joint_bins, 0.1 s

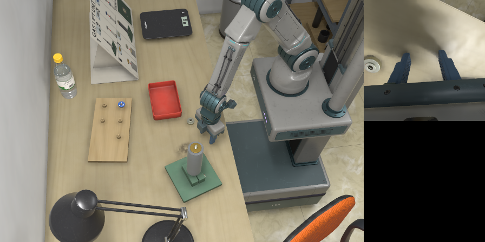R joints -18 29 12 129 -17 23 16, 400 180 17, 1 -1 -100, -47 88 -1, 46. Torso joints 456. Camera 625 968 1341, -9 -54 -83, -99 13 2

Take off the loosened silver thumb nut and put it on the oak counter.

122 124 121 131 127 125 138 106 128
